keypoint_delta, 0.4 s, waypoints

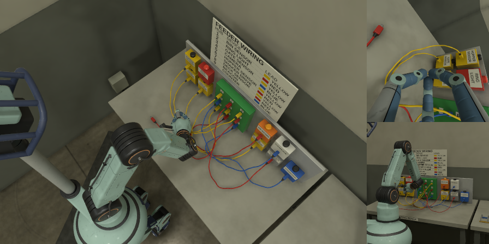R -82 1189 559, -16 46 87, 75 -51 41, 4, tips 0 -10 147, 9 5 146, -9 5 147. Base. Camera 1343, -5 92 40, 100 5 0

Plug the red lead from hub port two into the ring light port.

R449562552409507440397511457i500501501m500500500
